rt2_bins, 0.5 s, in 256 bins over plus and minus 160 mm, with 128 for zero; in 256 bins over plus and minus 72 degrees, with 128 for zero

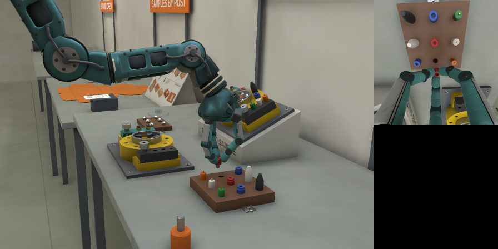R 375 -363 70, 0 0 -100, -31 95 0, 9, tips 0 -12 152, 14 8 152, -10 6 152. Base. Camera -462 -737 400, 84 46 -27, 48 -88 0

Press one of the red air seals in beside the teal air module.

0 169 211 150 128 128 98 255 128 131 126 124 126 125 132 126 125 128 128 128
